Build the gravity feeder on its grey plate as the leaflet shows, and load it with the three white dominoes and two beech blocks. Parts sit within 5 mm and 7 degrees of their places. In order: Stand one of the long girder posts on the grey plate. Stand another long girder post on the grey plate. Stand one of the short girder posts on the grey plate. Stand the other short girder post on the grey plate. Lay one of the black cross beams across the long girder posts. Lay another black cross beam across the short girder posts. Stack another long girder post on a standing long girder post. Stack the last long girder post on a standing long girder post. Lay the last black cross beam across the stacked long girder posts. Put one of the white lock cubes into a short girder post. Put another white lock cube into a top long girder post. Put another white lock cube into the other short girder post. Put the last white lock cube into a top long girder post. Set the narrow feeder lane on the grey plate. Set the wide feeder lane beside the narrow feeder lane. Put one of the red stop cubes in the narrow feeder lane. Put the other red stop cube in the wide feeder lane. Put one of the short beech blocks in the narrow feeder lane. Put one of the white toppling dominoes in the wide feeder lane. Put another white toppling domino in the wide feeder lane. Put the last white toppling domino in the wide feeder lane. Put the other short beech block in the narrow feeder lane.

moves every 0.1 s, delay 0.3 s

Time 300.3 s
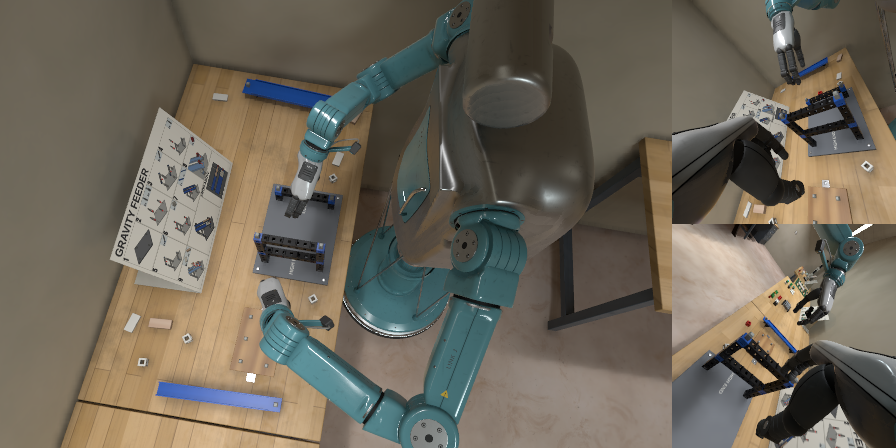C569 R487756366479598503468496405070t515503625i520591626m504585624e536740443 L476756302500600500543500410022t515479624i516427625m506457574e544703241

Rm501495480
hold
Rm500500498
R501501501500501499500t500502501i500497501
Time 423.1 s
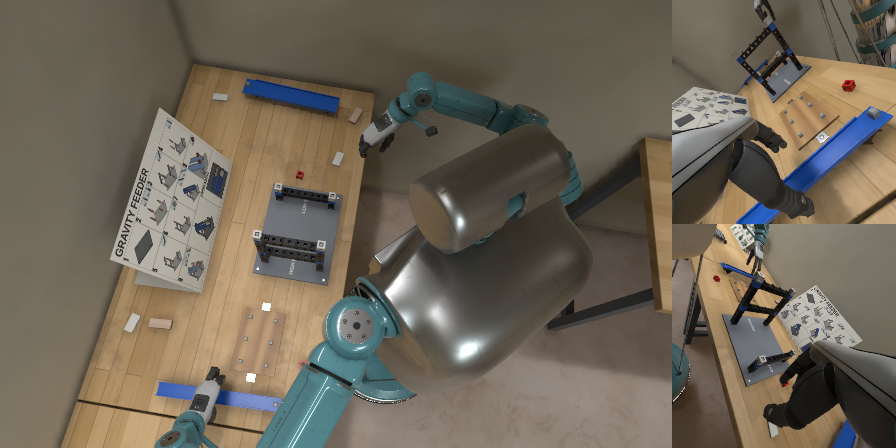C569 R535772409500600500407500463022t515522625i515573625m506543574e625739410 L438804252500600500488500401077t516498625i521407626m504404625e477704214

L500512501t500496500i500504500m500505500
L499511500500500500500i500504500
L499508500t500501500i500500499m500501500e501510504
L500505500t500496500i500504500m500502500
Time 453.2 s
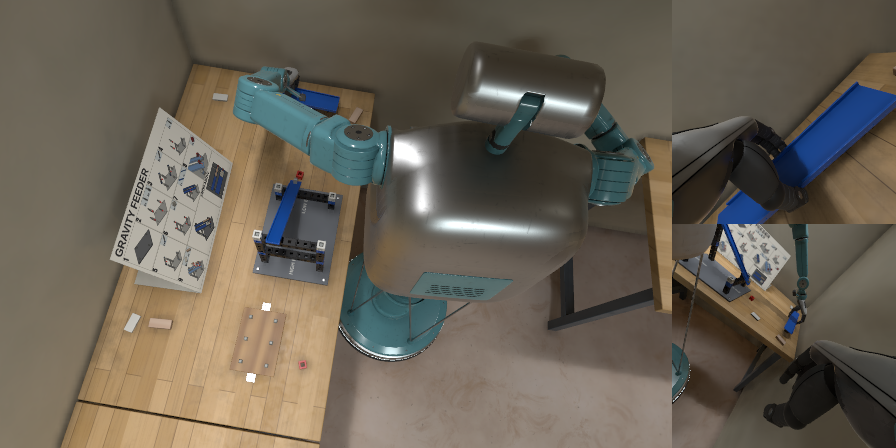C569 R617772445500600500405500532022t515522625i515573625m506543574e686739387 L475814485500600501478501402054t515488624i521420625m504419625e462719409

L499484496499500500500
L499480494
L499478493
L500480492
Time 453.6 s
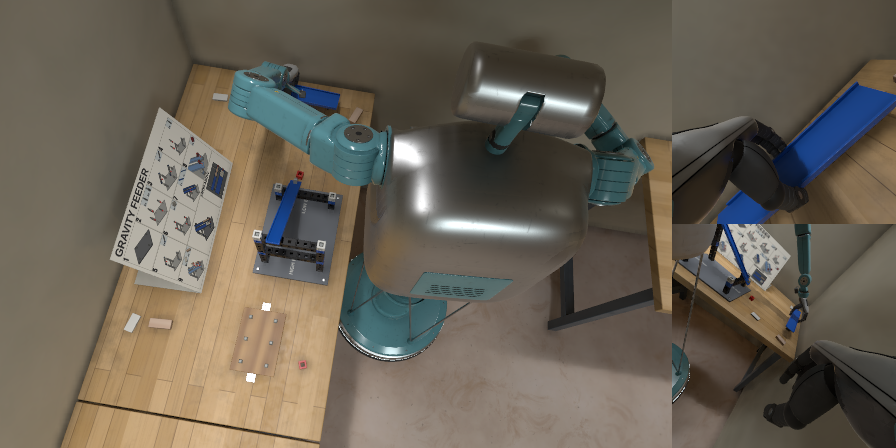C569 R617772445500600500405500532022t515522625i515573625m506543574e686739387 L475809485500600501478501402054t515488624i521420625m504419625e460715409

L501484494
L501488496
L501494498500500500500
hold
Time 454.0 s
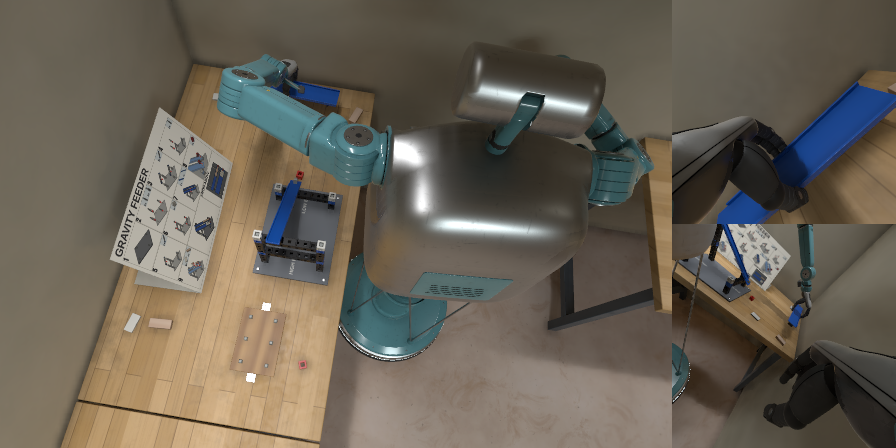C569 R617772445500600500405500532022t515522625i515573625m506543574e686739387 L474801482500600500478500402054t515488624i521420625m504419625e455708405

hold
hold
L501494494500503500500
L501488487500507500500
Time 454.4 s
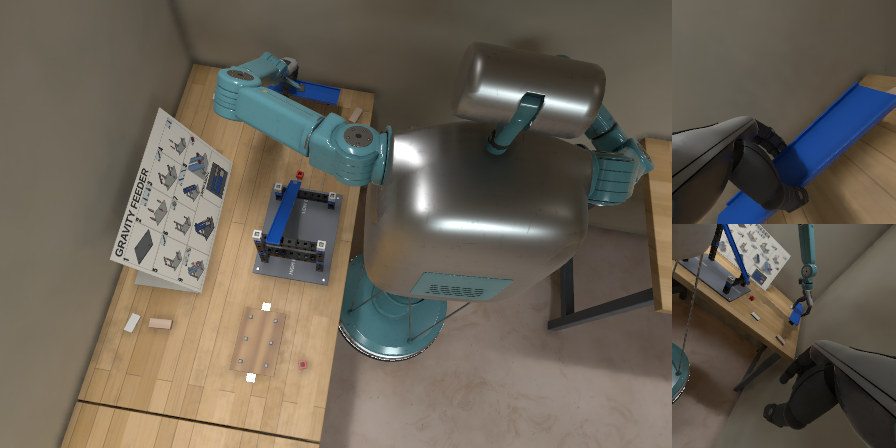C569 R617772445500600500405500533022t515522625i515573625m506543574e686739387 L475799482500600500478500402054t515488624i521420625m504419625e454707403

L502481481500512500500
L504477476500515500500
L505474474500516499500
L504475472500516499500
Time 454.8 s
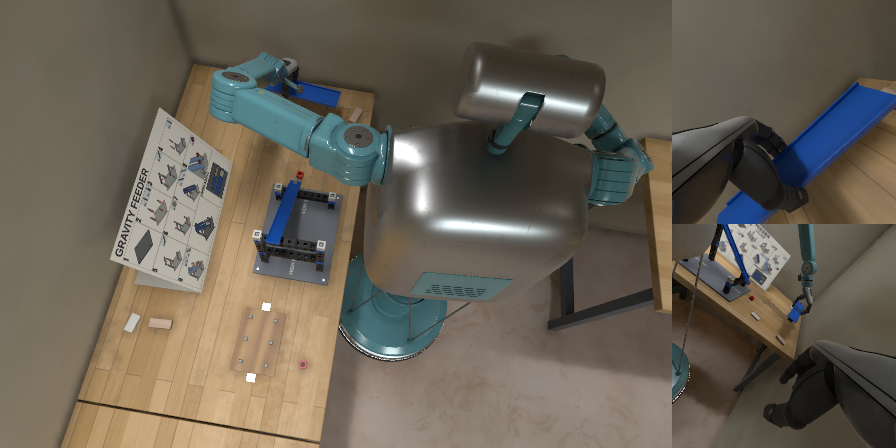C569 R617772445500600500405500532022t515522625i515573625m506543574e686739387 L475795478500600500472500404054t515488624i521420625m504419625e452705401

L504476474499517499500
L504479476498517499500
L506483479497516499500
L506486480497516498500
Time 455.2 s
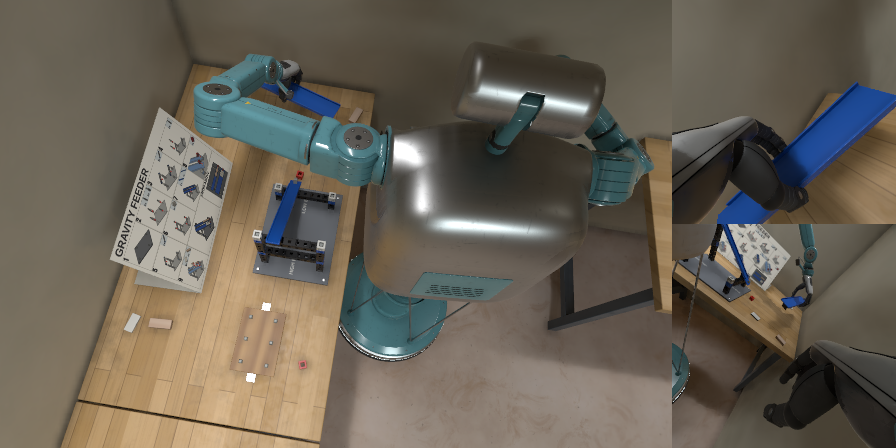C569 R617772445500600500405500532022t515522625i515573625m506543574e686739387 L476785467500600501451500413054t515488624i521420625m504419625e446701390

L507487480496516498500
L508487480496516498500
L508487481496516498500
L508488482496516498500
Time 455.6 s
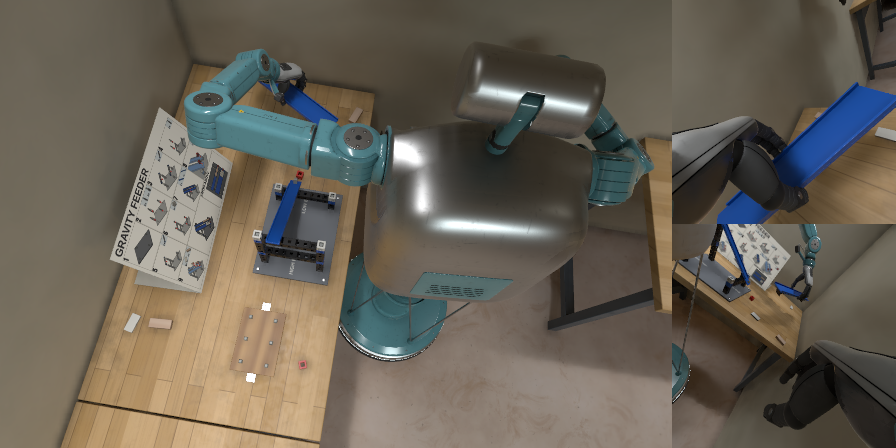C569 R617772445500600500405500533022t515522625i515573625m506543574e686739387 L478778458501600497431499427054t515488624i521420625m504419625e443699382

L508488482496516498500
L507488481496516498500
L507488480496516498500
L507489480496516498500
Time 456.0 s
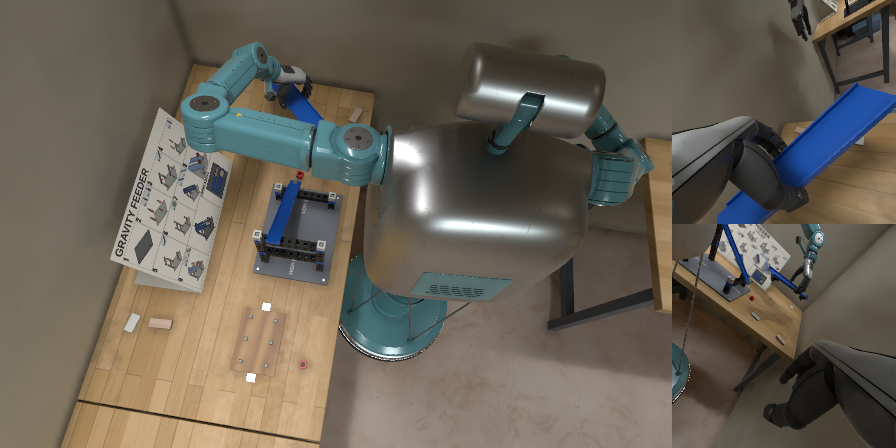C569 R617772445500600500405500532022t515522625i515573625m506543574e686739387 L481773450502600491416497445054t515488624i521420625m504419625e442698380

L507488481496516498500
L507488481496515498500
L507489480496515499500
L507489479496515499500
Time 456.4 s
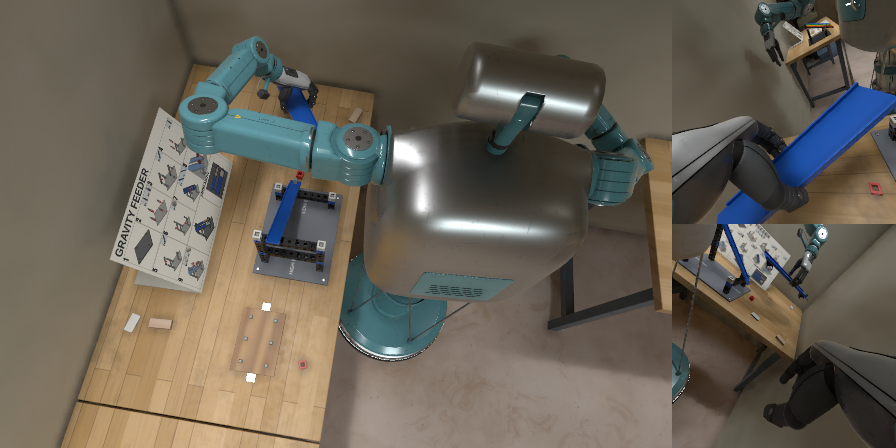C569 R617772445500600500405500532022t515522625i515573625m506543574e686739387 L483768441502599485406497467054t515488624i521420625m504419625e442697378

L508491476495513498500
L509494471493511498500
L509498467492508499500
L509500465491506500500
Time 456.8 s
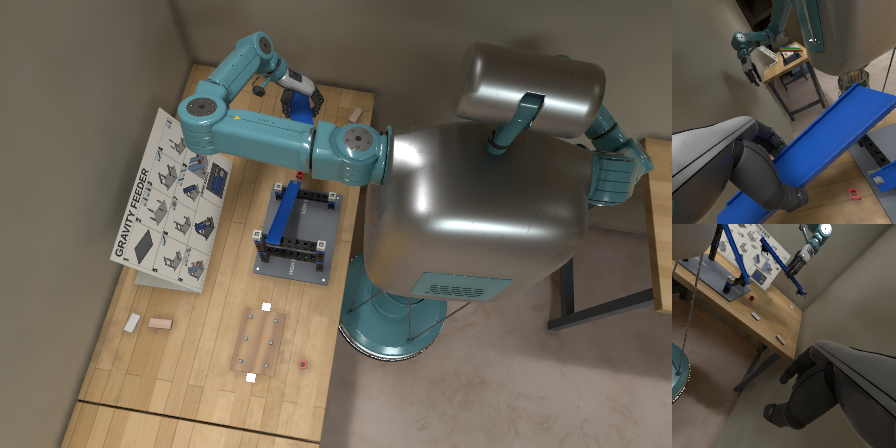C569 R617772445500600500405500532022t515522625i515573625m506543574e686739387 L486764432500598480401497488054t515488624i521420625m504419625e442697378

L509500465491505499500
L510498466491505499500t499489499
L509498466491504499500
L509498466491505500500e499502488
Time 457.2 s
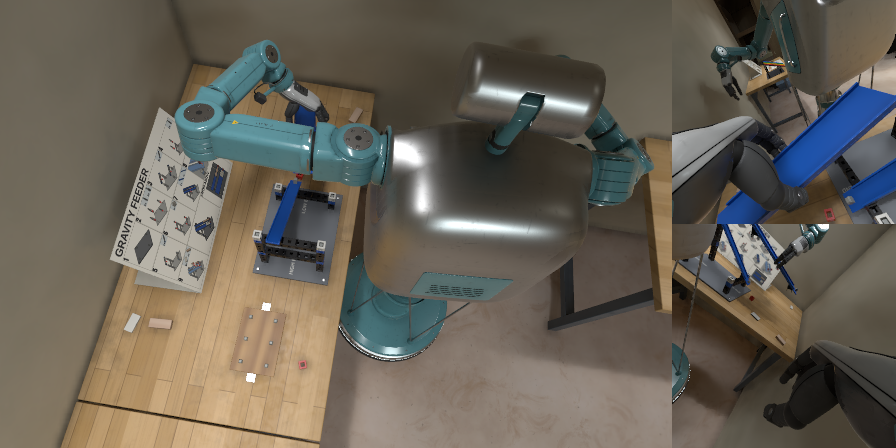C569 R617772445500600500405500532022t515522625i515573625m506543574e686739387 L489763418498595469400497500054t515488624i521420625m504419625e441696374

L508498465491505500500
L509498464491505499500
L509497463491504499500
L509498463491505499500
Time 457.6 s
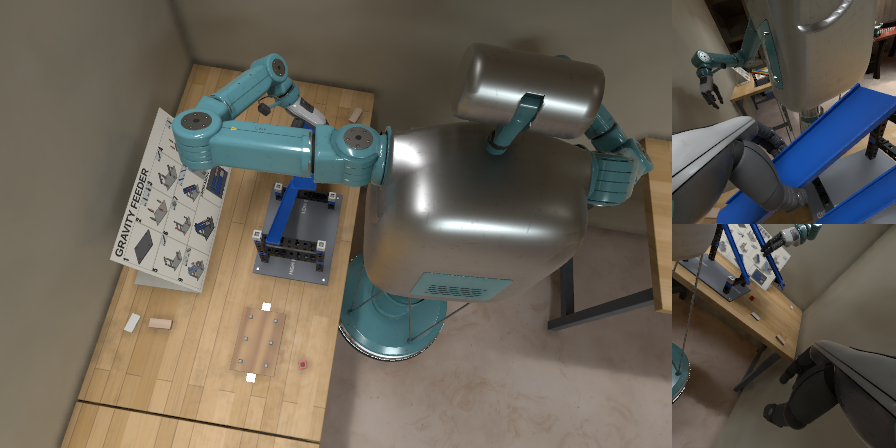C569 R617772445500600500405500533022t515522625i515573625m506543574e686740387 L492762403495591458400498507054t514488624i521420625m504419625e440696369

Re500500499 L507500465492504499500t502489499e500501488
L504504467493503500500
L501510472496502500500
L499516477
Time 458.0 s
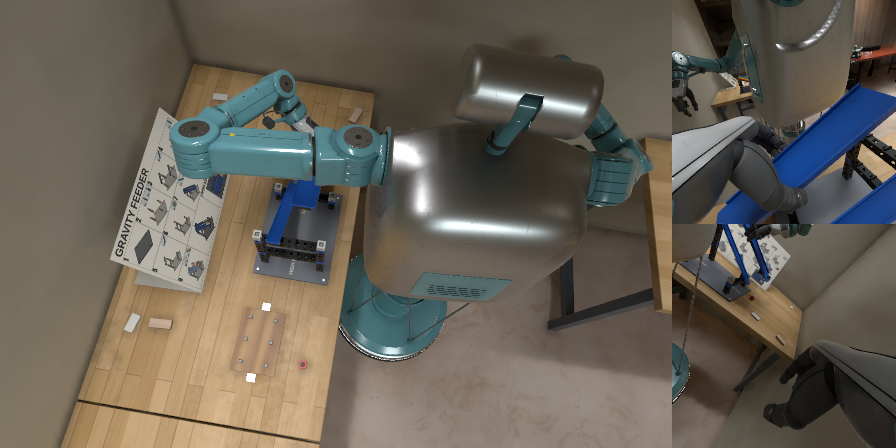C569 R617772445500600500405500533022t515522625i515573625m506543574e686740387 L495761386492585447401500514054t514488624i521420625m504419625e440696364

L498518480
L498518482
L499516486
L500514491
